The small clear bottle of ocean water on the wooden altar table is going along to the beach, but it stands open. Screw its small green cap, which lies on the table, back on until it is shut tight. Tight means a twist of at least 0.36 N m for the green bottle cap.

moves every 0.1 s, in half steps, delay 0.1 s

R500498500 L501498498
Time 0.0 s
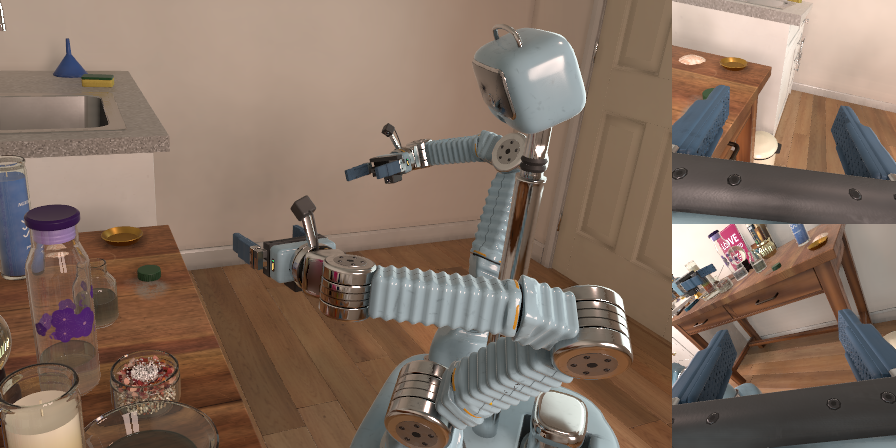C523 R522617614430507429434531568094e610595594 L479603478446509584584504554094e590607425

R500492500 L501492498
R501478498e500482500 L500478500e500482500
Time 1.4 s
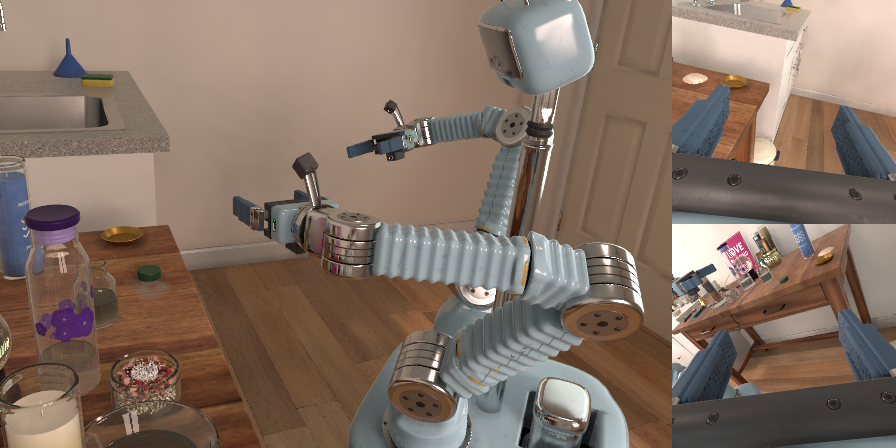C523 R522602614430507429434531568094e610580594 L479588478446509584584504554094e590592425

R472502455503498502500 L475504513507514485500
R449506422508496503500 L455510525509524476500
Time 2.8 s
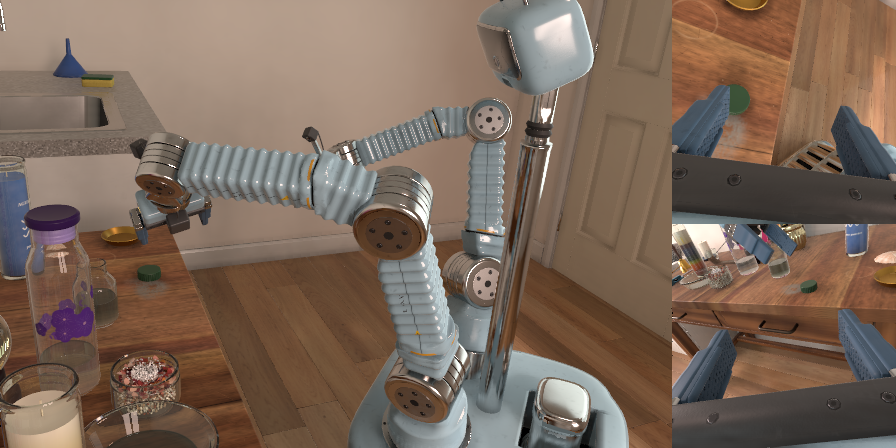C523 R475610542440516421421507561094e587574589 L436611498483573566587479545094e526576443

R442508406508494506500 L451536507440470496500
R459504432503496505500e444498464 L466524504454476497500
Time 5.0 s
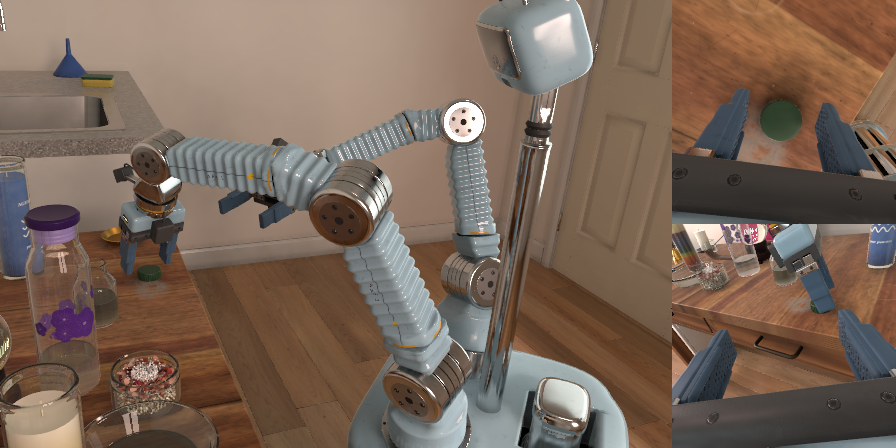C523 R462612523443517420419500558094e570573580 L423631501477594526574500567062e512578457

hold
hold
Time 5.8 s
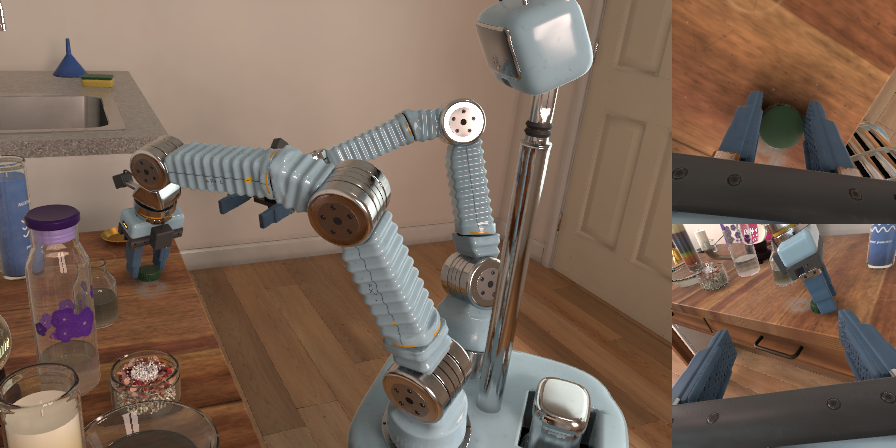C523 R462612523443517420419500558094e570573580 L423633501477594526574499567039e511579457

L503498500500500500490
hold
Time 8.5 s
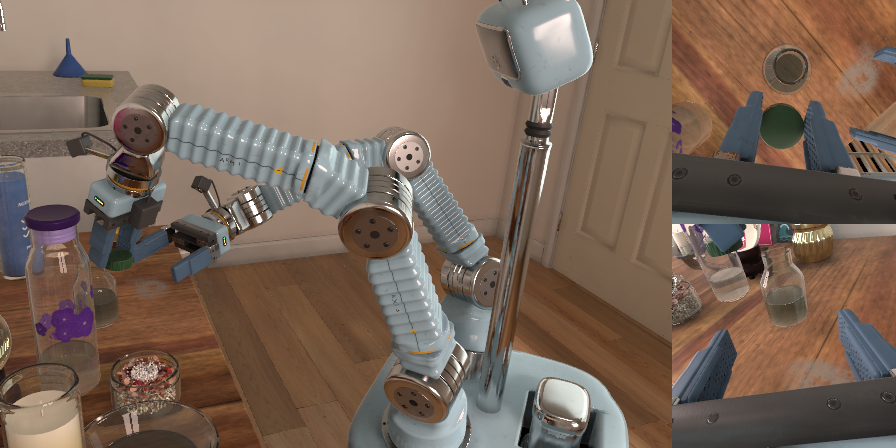C523 R432620481443517420419500558094e538585553 L424604456464591521550500587039e521577445

L462496526513500523500
L463500524513500523500
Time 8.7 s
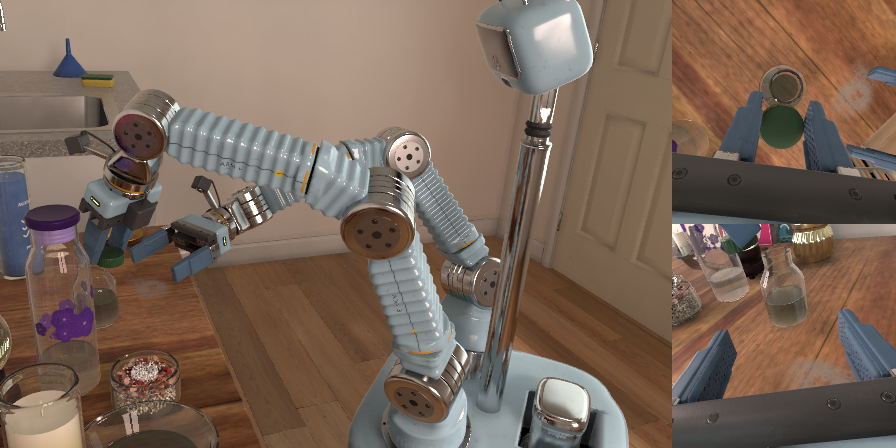C523 R432620481443517420419500558094e538585553 L421604458459588524550500587039e521577445

L472500519511500519500
L482500514507500513500
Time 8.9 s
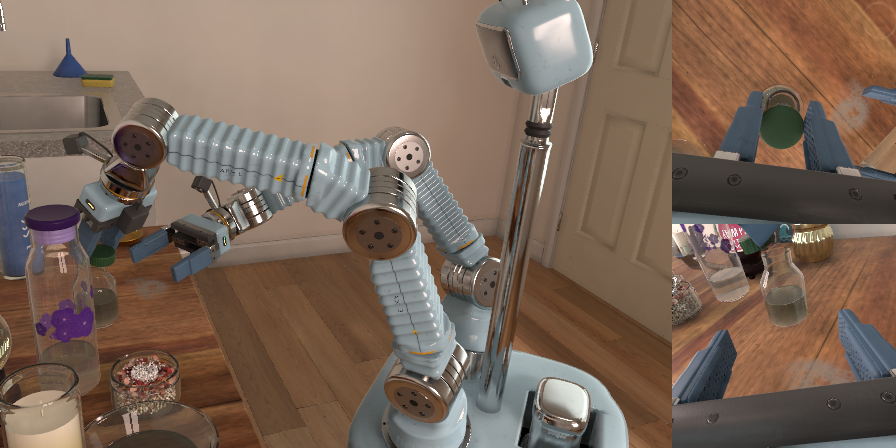C523 R432620481443517420419500558094e538585553 L417605460453584527550500587039e522577444

L491502508
L496506505
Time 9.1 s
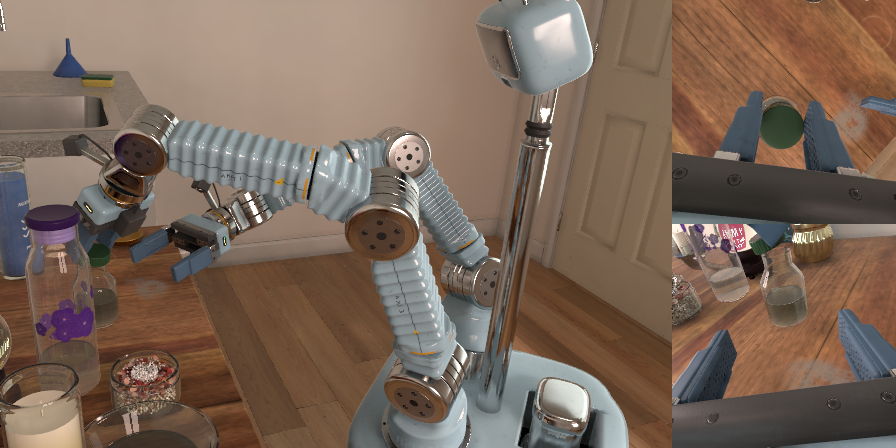C523 R432620481443517420419500558094e538585553 L415605461449581529550500587039e522577444

L496504505
L496500505
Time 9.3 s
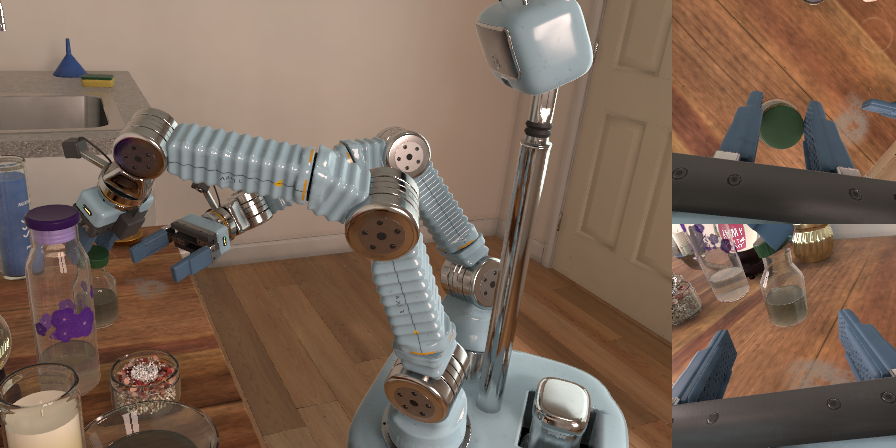C523 R432620481443517420419500558094e538585553 L414606461450581529550500587039e522577444

L496502505495500491500
L498506503489500481500
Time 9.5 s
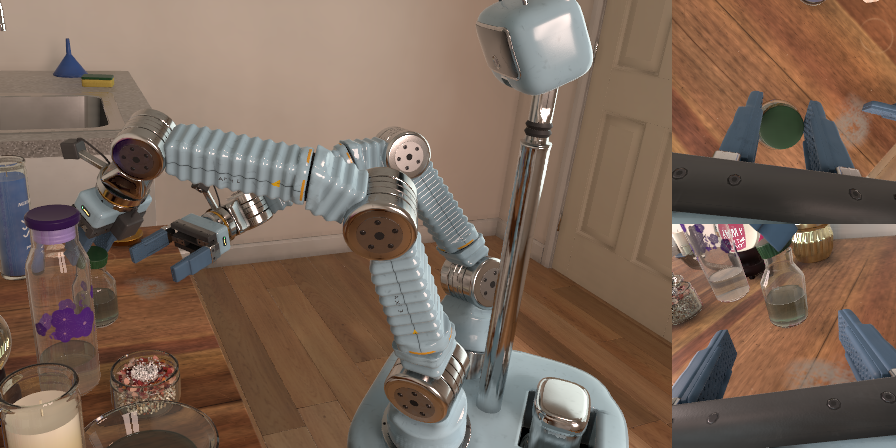C523 R432620481443517420419500558094e538585553 L414607462450582529550500587039e522577444

L498510503484500475500
L500510503484500472500
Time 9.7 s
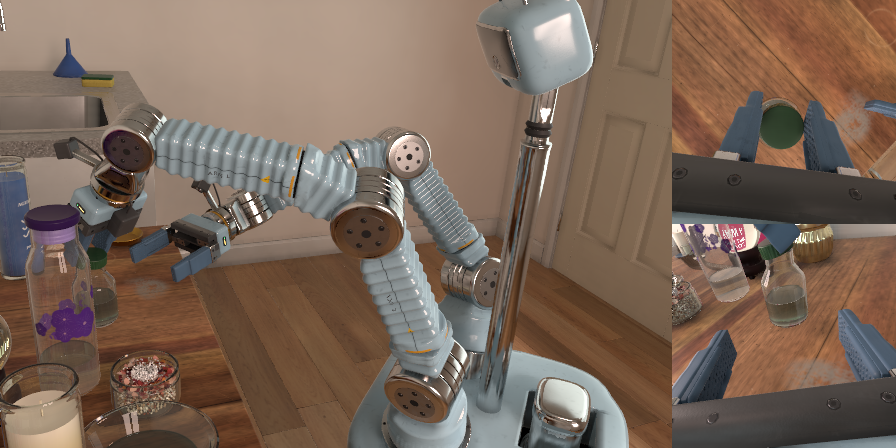C523 R432620481443517420419500558094e538585553 L413608462457587525550500587039e518578447

L502508501487500477500
L504508501490500484500
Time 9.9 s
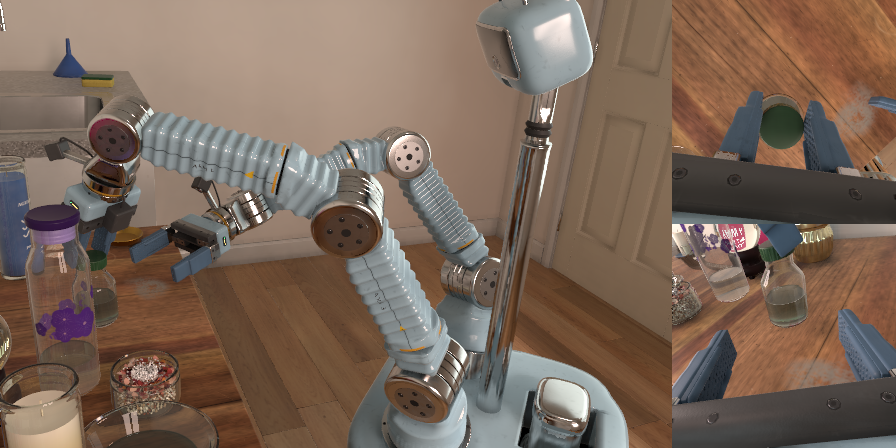C523 R432620481443517420419500558094e538585553 L413609462466592520550500587039e511580450

L504504501
L503502502
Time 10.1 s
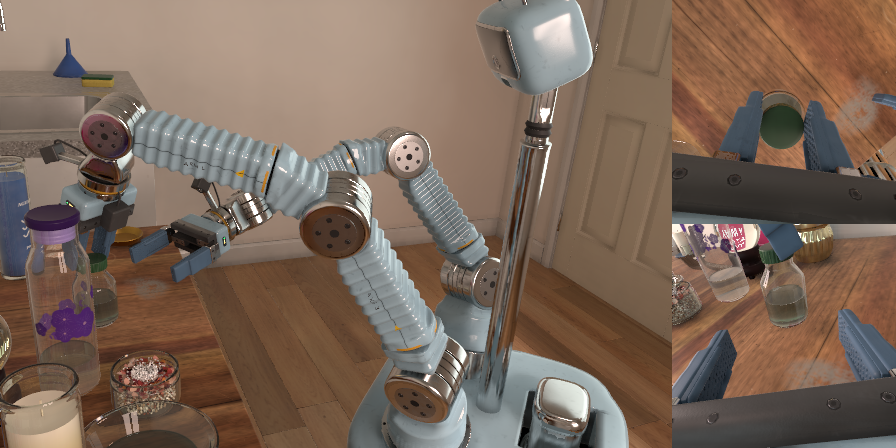C523 R432620481443517420419500558094e538585553 L413610462470594517550500587039e507582453

L503500500500500500500
hold
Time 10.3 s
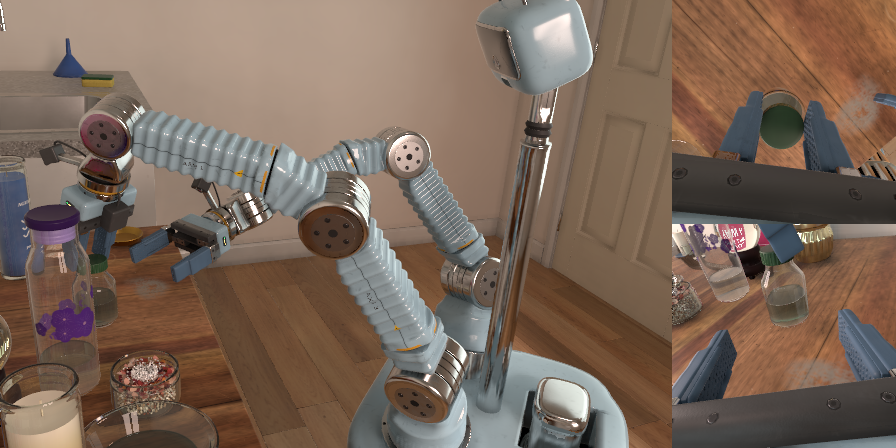C523 R432620481443517420419500558094e538585553 L413610462470594517550500587039e507582453

hold
L502498501498500499525
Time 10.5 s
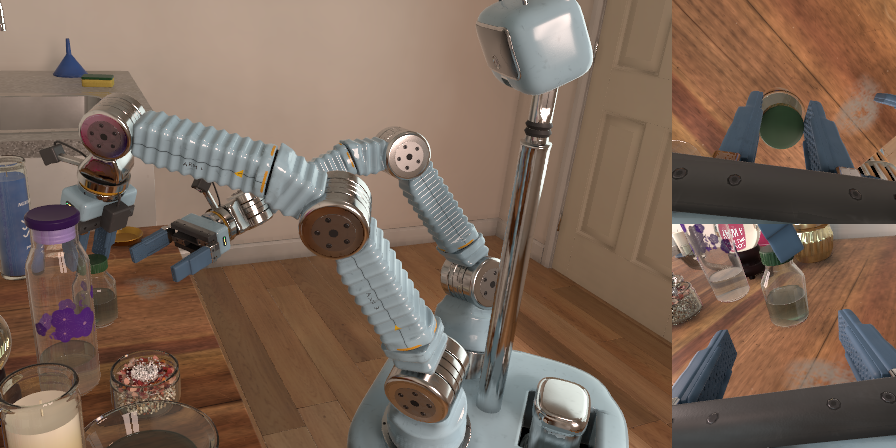C523 R432620481443517420419500558094e538585553 L413610462470594517550500586039e507582453

hold
L502498501500500500500
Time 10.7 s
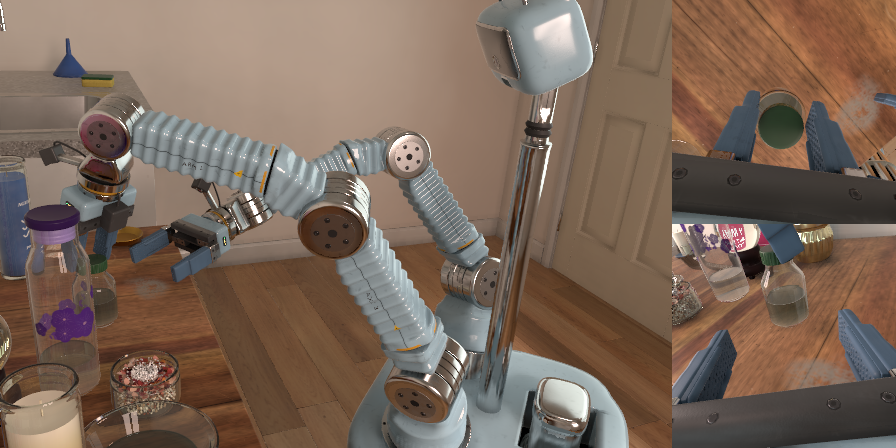C523 R432620481443517420419500558094e538585553 L413611462470594517550500586051e507582453

L504496501
R501496498 L504494501
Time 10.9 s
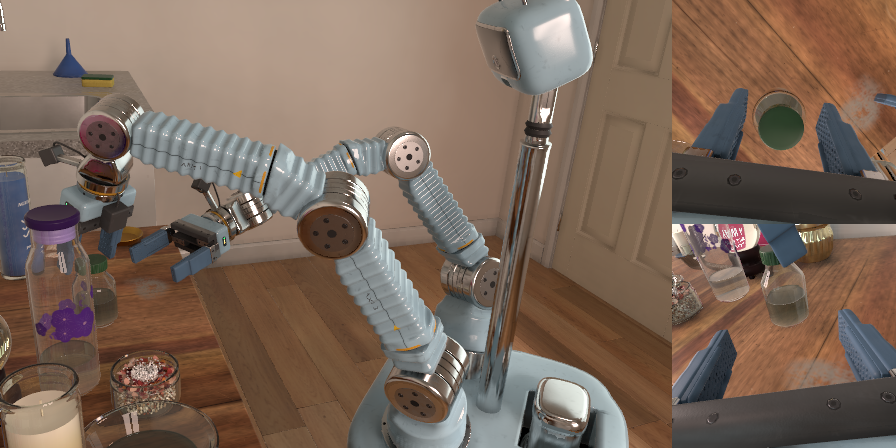C523 R432620481443517420419500558094e538585553 L413611462470594517550500586064e506582453

R493500487 L508480499
R481504472 L513464493
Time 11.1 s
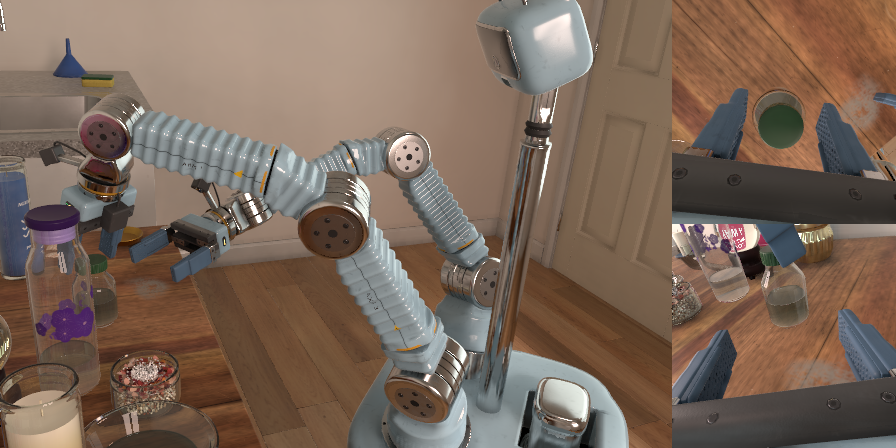C523 R432620480443517420419500558094e537586553 L414609462470594517550500586064e507582453

R467508451 L521450486502500501500
R457510438 L529440482503500505500
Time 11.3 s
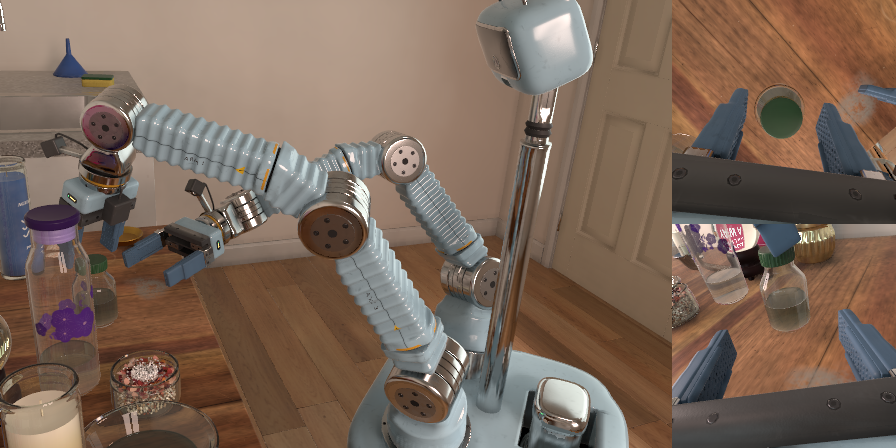C523 R428621475443517420418500558094e534589549 L416605460470594518550500587064e507582453

R450510431 L537438476504500508500
R450508431 L539442472505500509500
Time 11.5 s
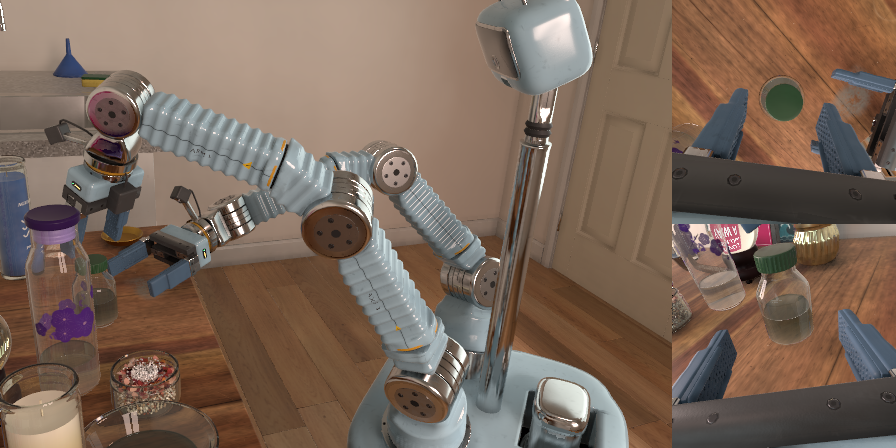C523 R424622470443517420418500558094e532591547 L418600459468593519550500587064e508581452

R452506435 L535456474505500509500
R457502441 L529468479505500509500
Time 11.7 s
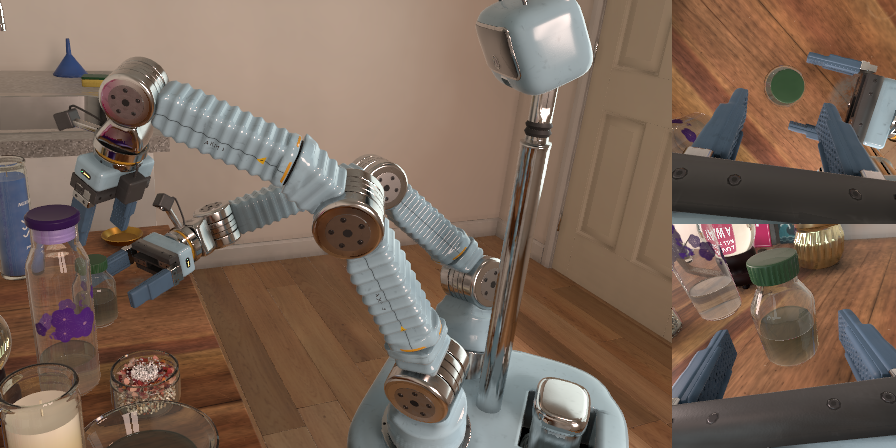C523 R418624461443518420418500558094e524601538 L422594455464591521550500587064e514579449

R468498457 L519482489
R481496472 L508492496
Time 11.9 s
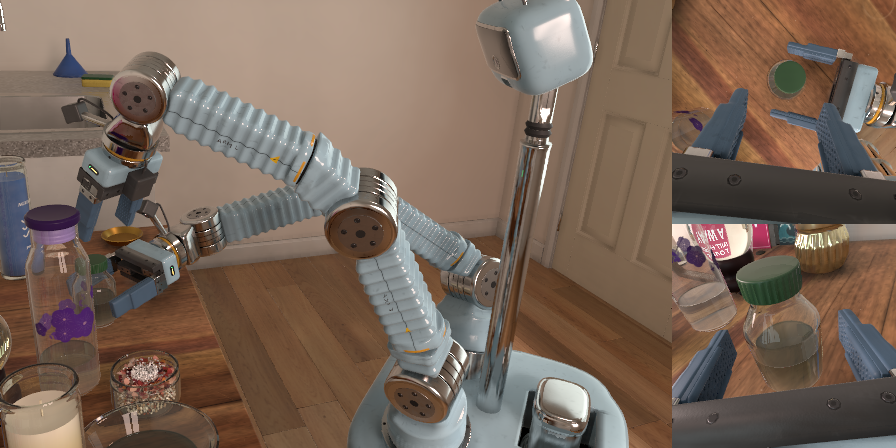C523 R414624456443518420418500558094e521607534 L424592453462590522550500587064e517578447

R491496488
hold
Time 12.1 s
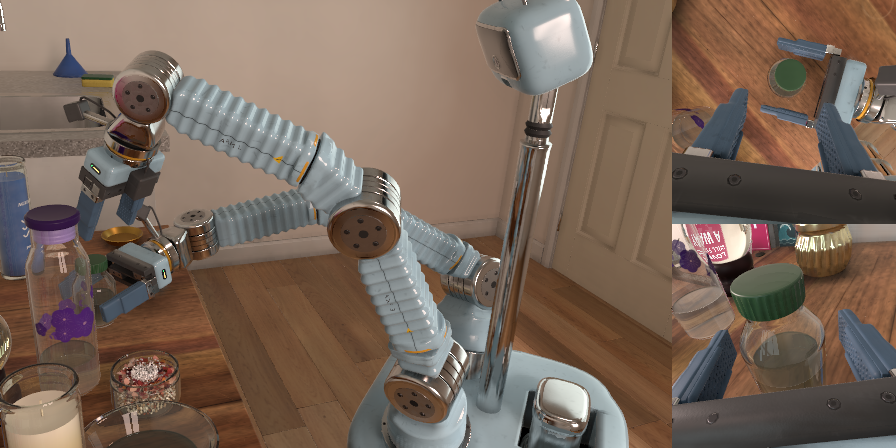C523 R413624454443517420418500558094e520609532 L424592453462590522550500587064e517578447

R502496501
R502496501500500500460
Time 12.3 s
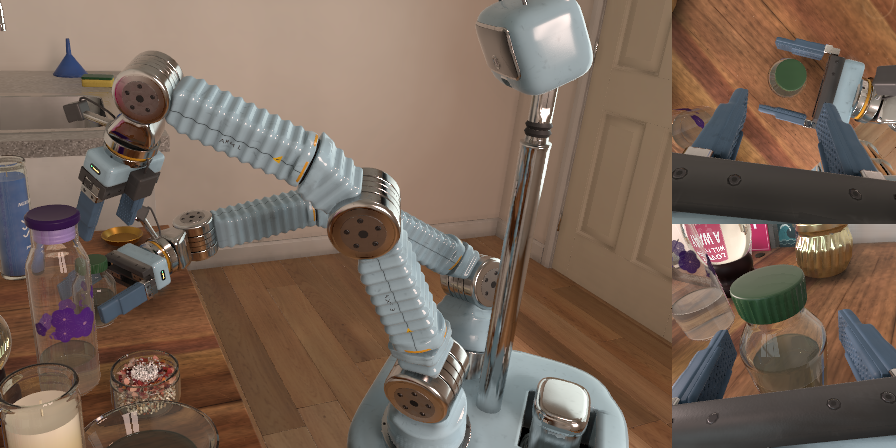C523 R413624454443517420419500558094e520609532 L424592453462590522550500587064e517578447

R502496501500500500460
R502496501500500500460
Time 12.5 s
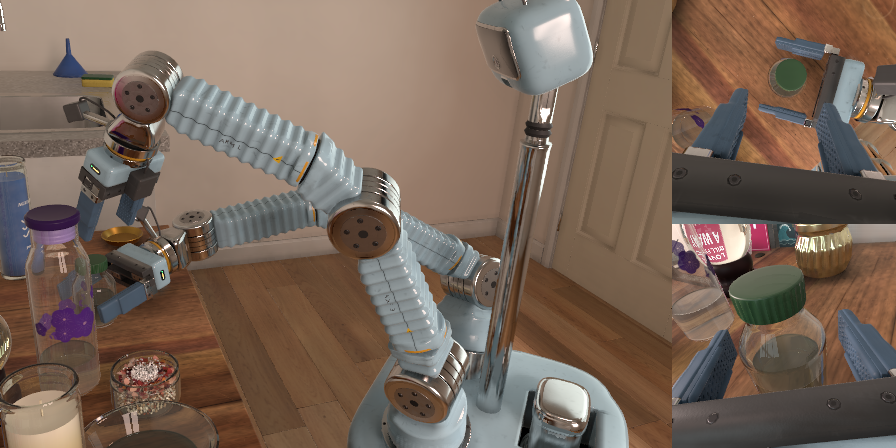C523 R413624454443518420418500558086e520609532 L424592453462590522550500587064e517578447

R503496502500500500460
R503496502502500501460
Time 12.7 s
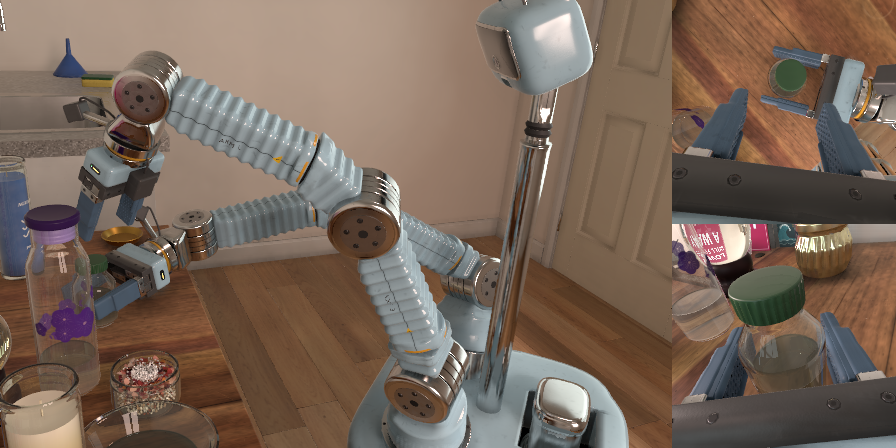C523 R412624454443518420418501558063e520609532 L424592453462590522550500587064e516578447

R503496502502500501490
R503496502500500500490
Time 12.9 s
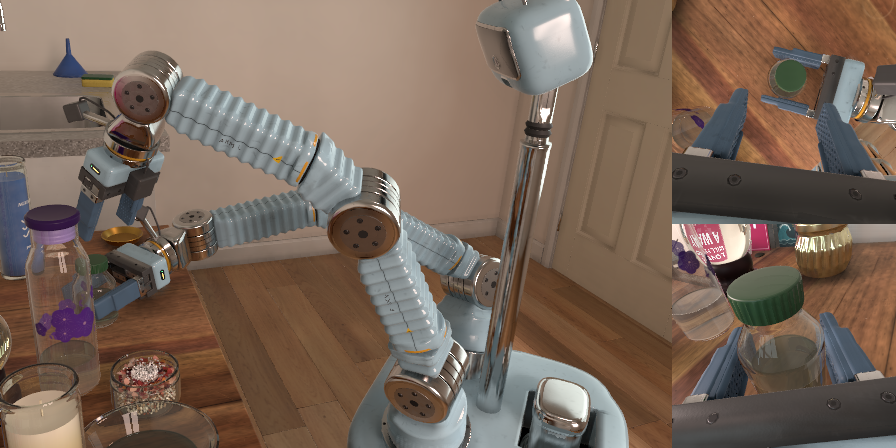C523 R413624454443518420419500558063e520609532 L424592453462590522550500587064e516578447

R503496502500500500490
hold
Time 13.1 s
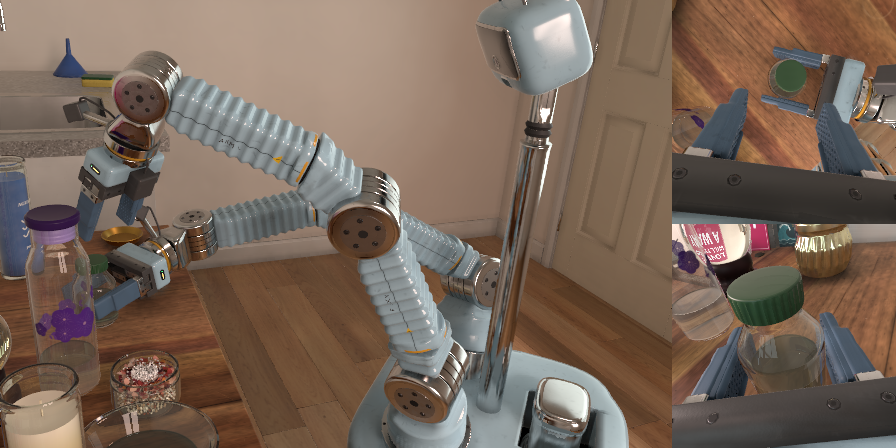C523 R413624454443518420419500558063e520609532 L424592453462590522550500587064e516578447

hold
hold
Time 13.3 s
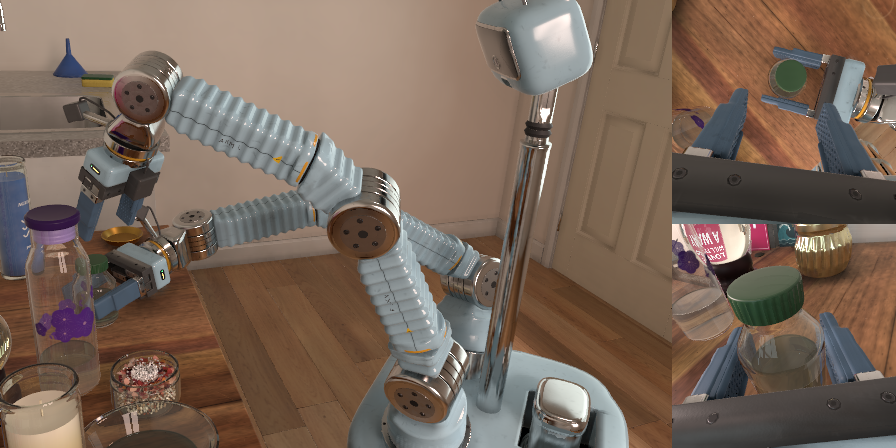C523 R413624454443518420419500558063e520609532 L424592453462590522550500587064e516578447

hold
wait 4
R505482507499500507500 L508492509494504501500
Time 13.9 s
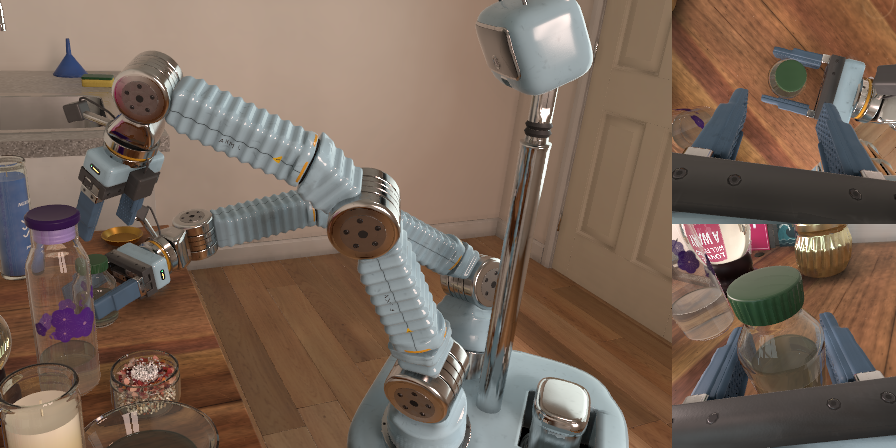C523 R413624454443518420419500558063e520609532 L424592453462590522550500587064e516578447

R510468513500500513500e509482507 L512488520490510503500
R517456531500502520500e518464522 L518484535486516502500
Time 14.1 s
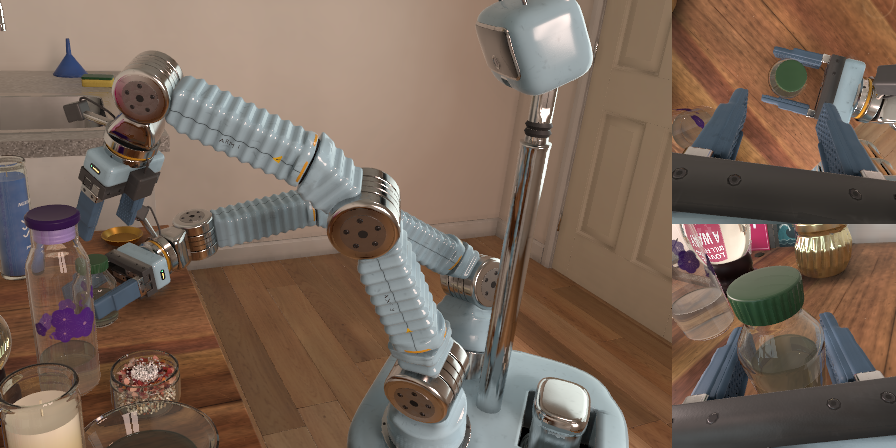C523 R413623454443517420419499558063e520609533 L425592454462590521551501586064e517578447

R522456543502502527500 L521484542482518501500
R524460554502502530500 L521486547480518502500
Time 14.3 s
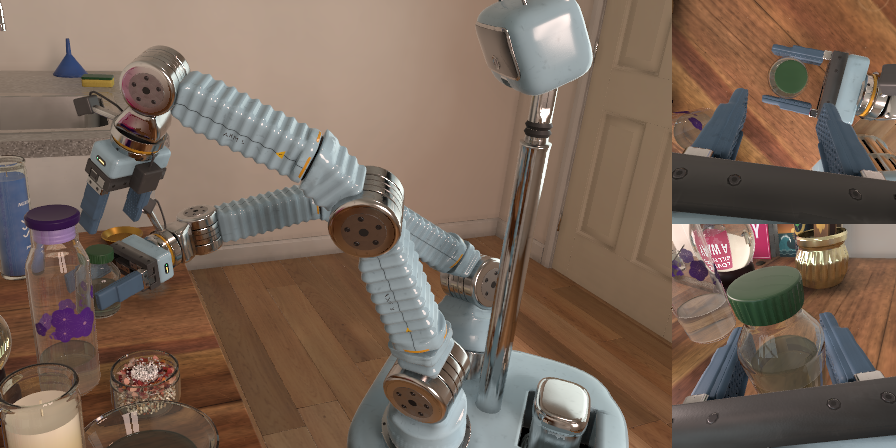C523 R414619457441513420419493558063e522605535 L426591457463591519555505583064e517578448

R526466554502502530500 L519492548480520502500
R523474546501504528500 L517500546480520500500
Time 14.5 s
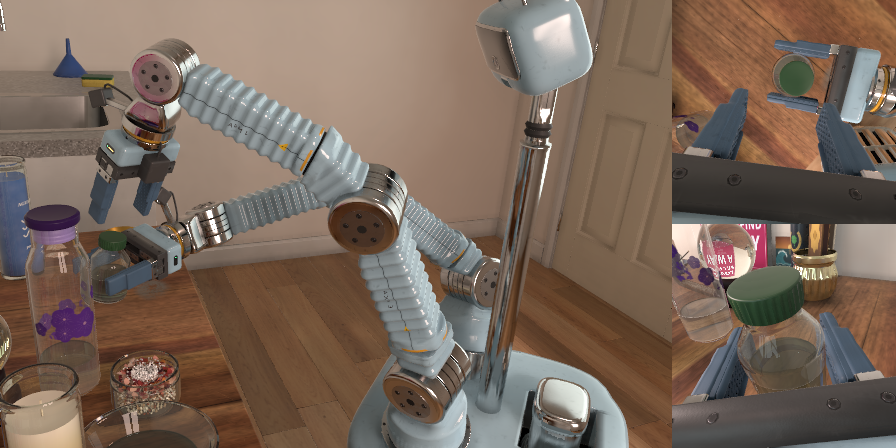C523 R416615462439507421421485559063e525600540 L428590462463592515561512579064e518577449

R517482534501504524500 L513508548481520498500
R510490520502502514500 L509516543481520498500
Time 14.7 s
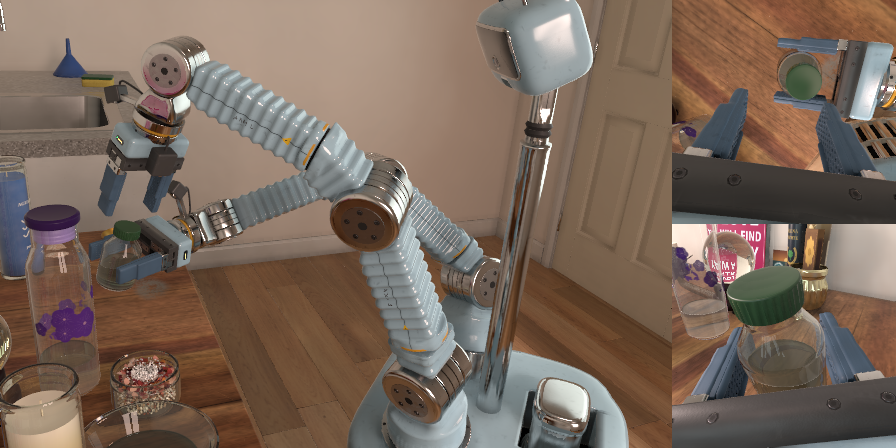C523 R419612468437500422425475561063e528595545 L430590468464593510568518571064e519576452

L504522537483520499500
L501522528486514499500
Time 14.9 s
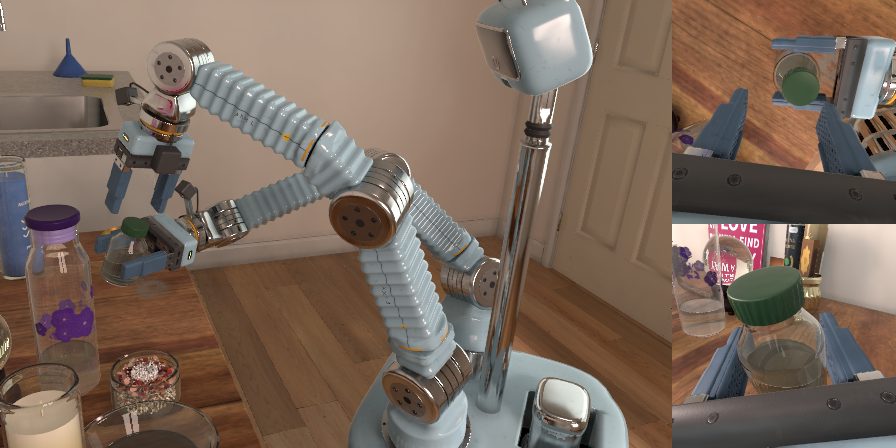C523 R419612470437498422426472561063e528594546 L430592471465593507571521567064e519576452

L499516517490510500500
L501508508
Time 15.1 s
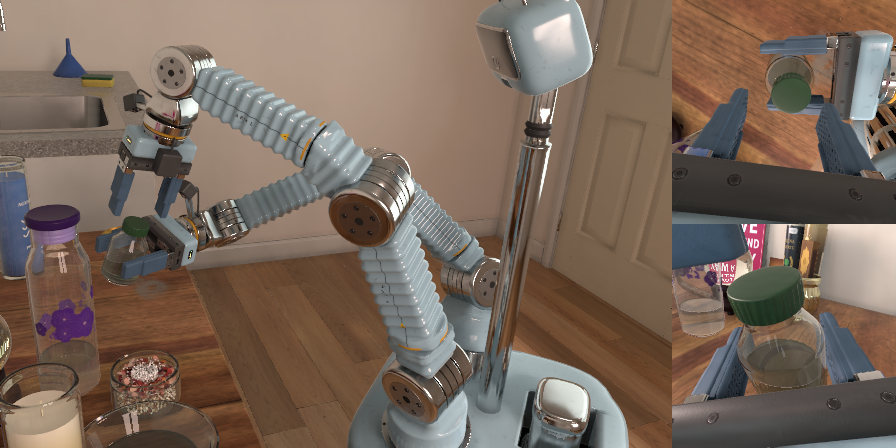C523 R419612470437498422426471561063e528594546 L430595474466594504575525561064e519576453

hold
hold
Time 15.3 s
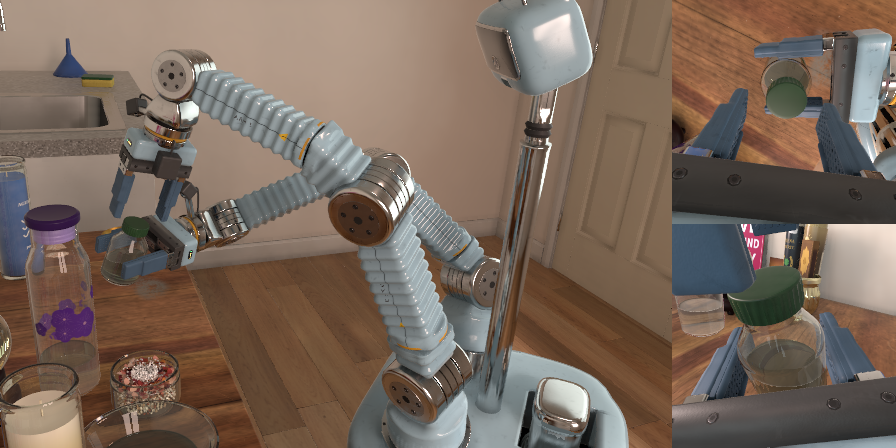C523 R419612470437498422426471561063e528594546 L430596475466594503576526559064e519576453

hold
L499508502
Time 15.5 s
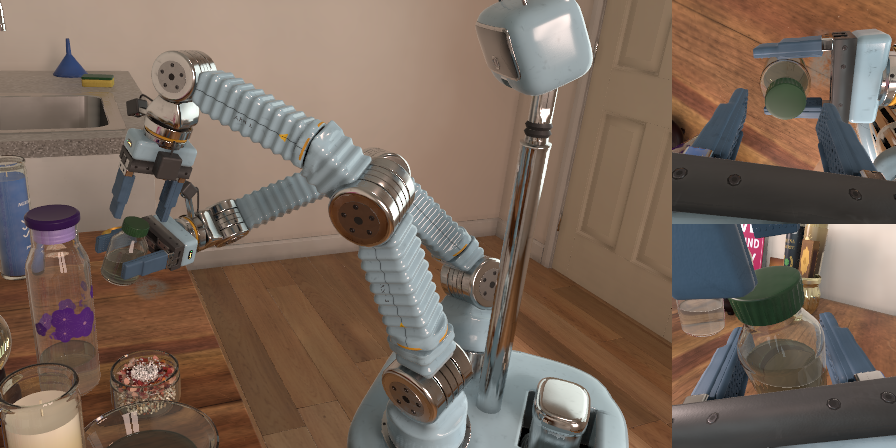C523 R419612470437498422426471561063e528594546 L430596475466594503576526559064e519576453

L495520503
L493524505
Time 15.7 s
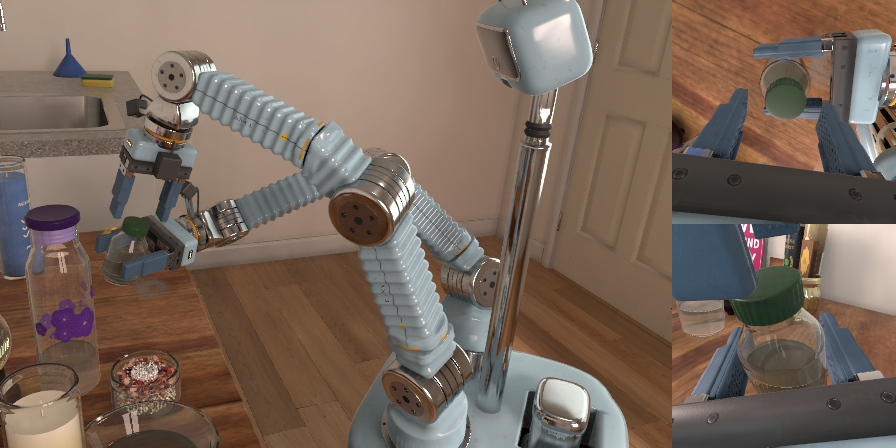C523 R419612470437498422426471561063e528594546 L429598475466594503576526559064e519576453

L495520503
L499510502
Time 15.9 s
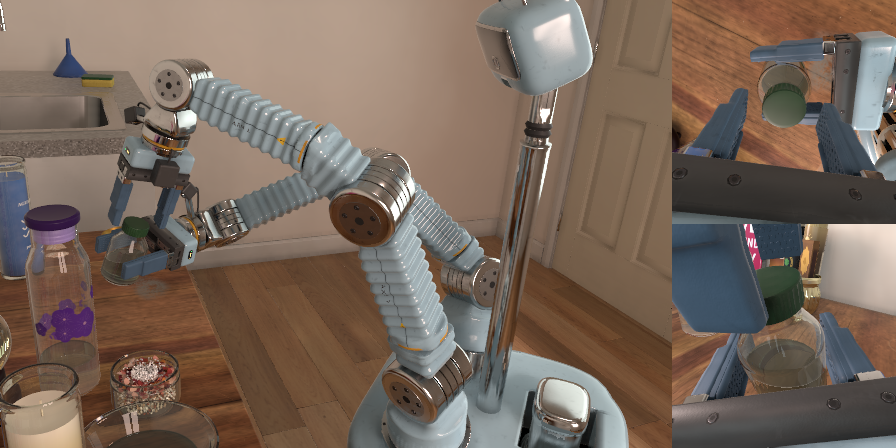C523 R419612470437498422426471561063e528594546 L428600475466594503576526559064e519576453

hold
hold
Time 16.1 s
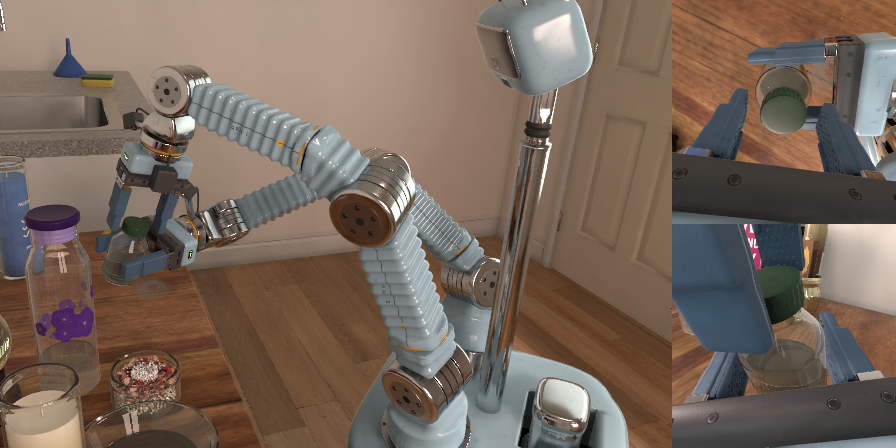C523 R419612470437498422426471561063e528594546 L428602475466594503576526559064e519576452

L502496501500500500460
L502496501500500500460
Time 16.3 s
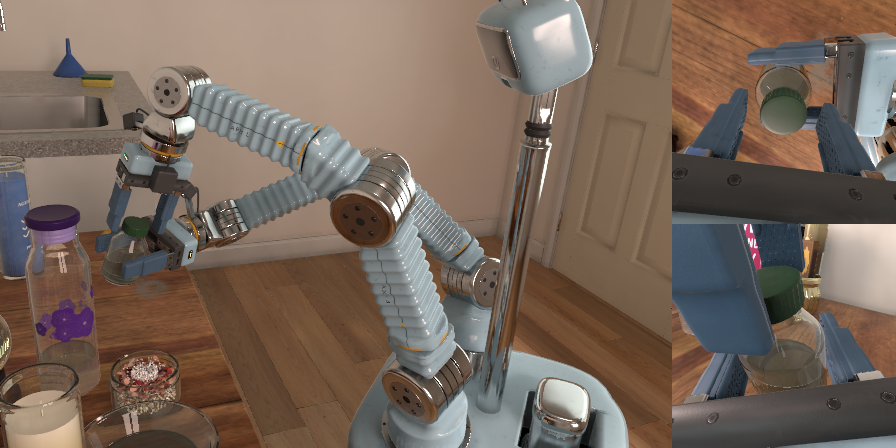C523 R419612470437498422426471561063e528594546 L428602475466594503576526559064e519576452

L503496500500500500460
L504496501500500500460
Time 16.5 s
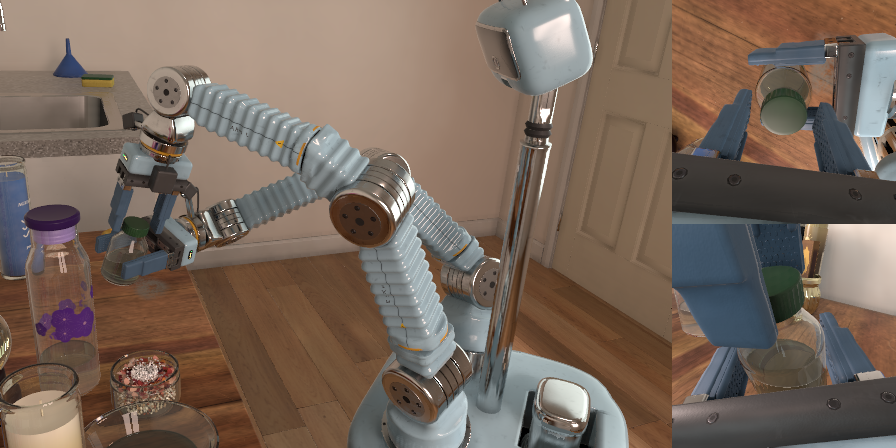C523 R419612470437498422426471561063e528594546 L428602475466594503576526559050e519576453

L504496501500500500461
hold
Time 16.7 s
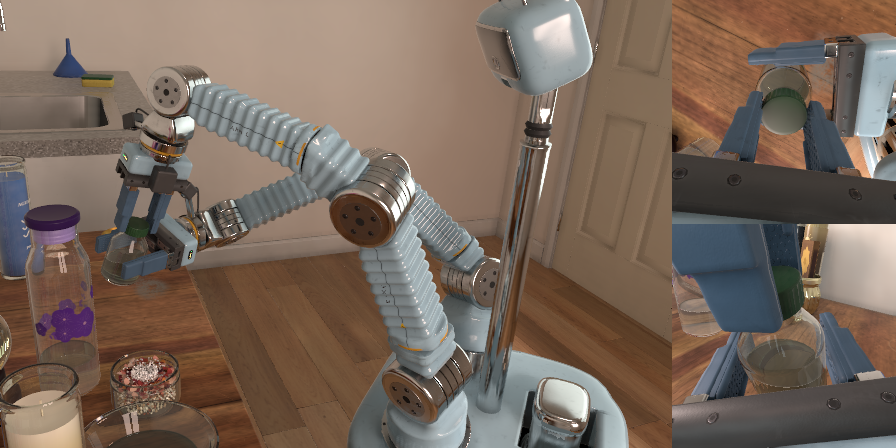C523 R419612470437498422426471561063e528594546 L428602475466594503576526559039e519576452

hold
hold
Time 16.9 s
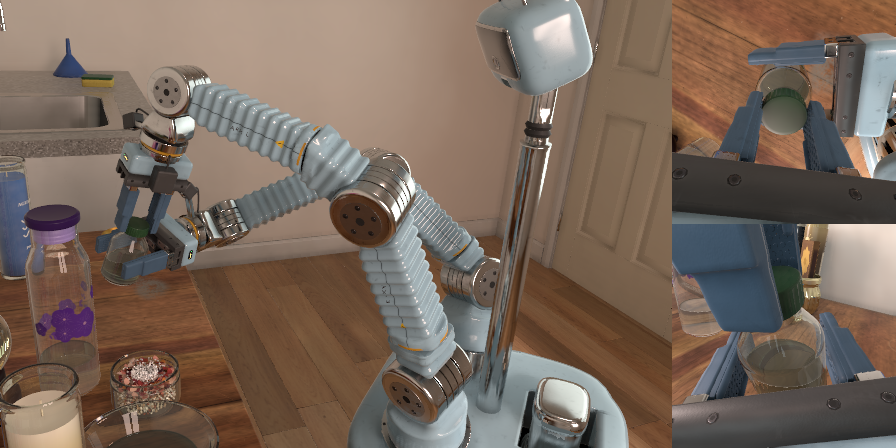C523 R419612470437498422426471561063e528594546 L428602475466594503576526559039e519576452

L502498501
L502498501497506500500
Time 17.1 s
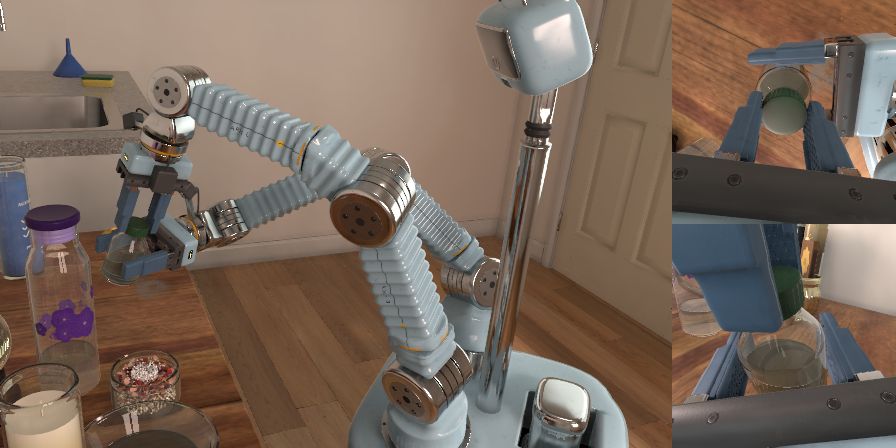C523 R419612470437498422426471561063e528594546 L428602475466594503576526559039e519576452

L502498501490526500500
L502498501482552501500
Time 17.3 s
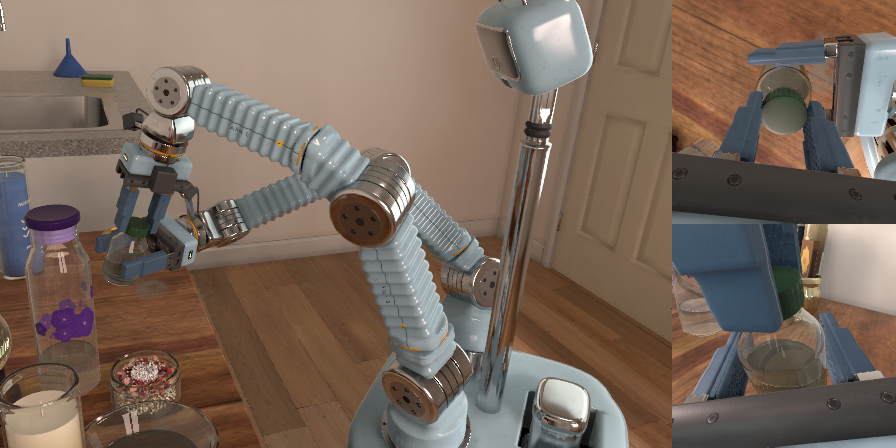C523 R419612470437498422426471561063e528594546 L428602475466594503577526558039e519576452

L502498501472578503500
L503496500466594504500
